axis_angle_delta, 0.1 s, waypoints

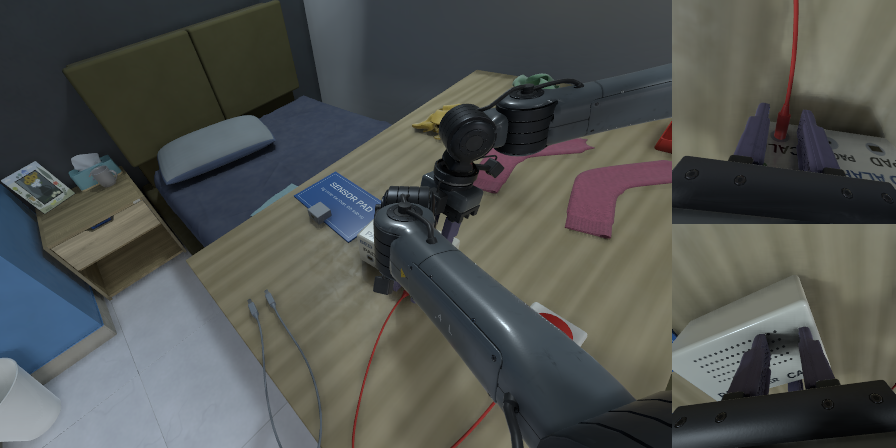R 278 -41 99, 6 18 -98, -94 34 0, 32. L 290 58 40, 0 -1 -100, 99 -14 0, 32. Base. Camera 147 359 559, 50 -51 -70, -80 -58 -15

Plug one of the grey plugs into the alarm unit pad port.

right position: -1.5 0.5 3.2; rotation: 0.60 -0.32 0.73 0.6; gripper: 3.3
left position: 0.0 1.3 2.3; rotation: 0.98 0.10 0.18 0.8
base: 0.0 0.0 0.0
